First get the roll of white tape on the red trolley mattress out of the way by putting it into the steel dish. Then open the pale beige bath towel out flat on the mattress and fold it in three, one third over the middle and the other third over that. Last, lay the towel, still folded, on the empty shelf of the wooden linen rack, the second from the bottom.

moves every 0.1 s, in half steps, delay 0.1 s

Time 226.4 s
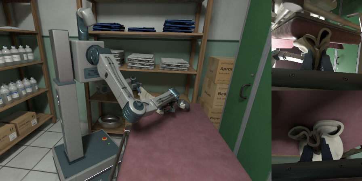C519 R556628509480578559405500467016e503585414 L522627598544534417588500547015e424617592

hold
R500506498498500500492
hold
R498506500
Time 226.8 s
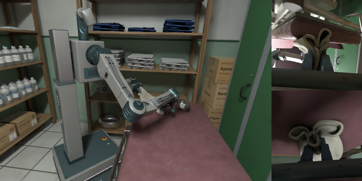C519 R556628509480578559405500468015e503584413 L522627598544534417588500547015e424617592

hold
R498504500
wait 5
R495478507498496502500 L496496503500502500500
R491448516497492505500 L495492507498504498500
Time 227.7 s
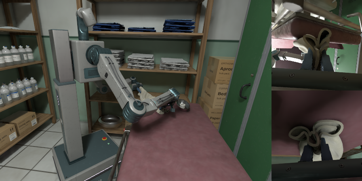C519 R556628509480579558405499468015e503585414 L522627598544534417588500547015e424617592

R485418536499488506500 L495488513496506499500
R476396552503486505500 L492484520495506497500
R470386565507482505500 L489480525
R468384574511480506500 L485480528497502496500
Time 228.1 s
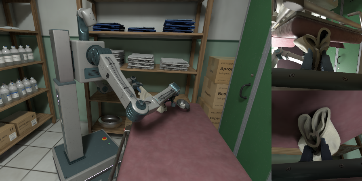C519 R555618514475578557407497463014e507585417 L521626600542533415589500545015e424616595

R470388582517480505500 L484482532
R471396588522480506500 L483484536500498498500
R477406597526478507500 L481488545500494500500
R482416604528478507500 L477490548502490500500
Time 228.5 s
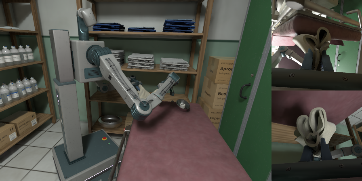C519 R550600526467573560411497454014e512590429 L519623605542531415590500545015e423616599

R491434608528478508500 L474494552502484500500
R502452610528478508500 L472496555502480502500
R514476609525480511500 L468498555502476502500
R526498609521480512500 L466498554503474504500
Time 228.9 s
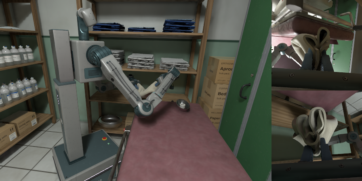C519 R549589544456561566417501444014e517600452 L516622613549532419586499551015e417617603

R537518609517482511500 L462500555503470504500
R545530609514484509500 L462498553503466504500
R547540609512486508500 L460500553505462503500
R546544607509486506500 L458500554505458505500
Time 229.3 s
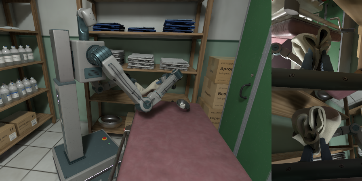C519 R555591561446550567423501436014e519604477 L510622622560535428577500564015e407620606

R542548608509486506500 L458498554505456505500
R538552607507488505500 L458498554505454505500
R530554606507490503500 L457498552505452503500
R523558603506494501500 L457500550507450503500
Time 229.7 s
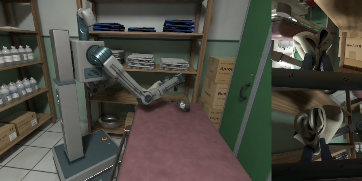C519 R562599579438544565428501431014e521599499 L504623631574539445560500580015e394623607

R515558601506496499500 L459500547507450503500
R509556594505498497500 L460498545507452503500
R503542567 L472498532504466501500
L483498518504480499500
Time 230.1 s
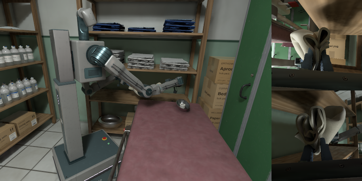C519 R565608597436541565430503429014e523591514 L497623639585542468536498593015e380625605

hold
hold
R500498498502500500500
L500498498500498500500
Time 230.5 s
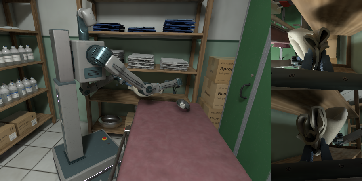C519 R565611601436541565430504429014e523589518 L495623641587543476528497596015e376625604

hold
hold
hold
L498496500
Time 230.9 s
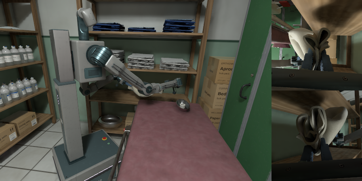C519 R566612601437541566429504429014e523589518 L495623641587543476528497596015e376625604

hold
R499496494
hold
hold
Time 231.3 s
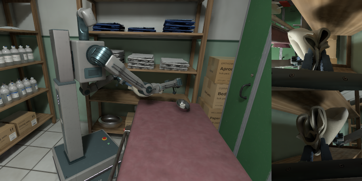C519 R566612601437541566429504429014e523589518 L495623641587543476528497596015e376625604

hold
hold
hold
hold
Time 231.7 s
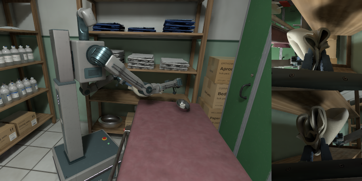C519 R566612601437541566429504429014e523590517 L495623641587543476528497596015e376625604

hold
hold
hold
R497500505502498498500 L496498501502494500500
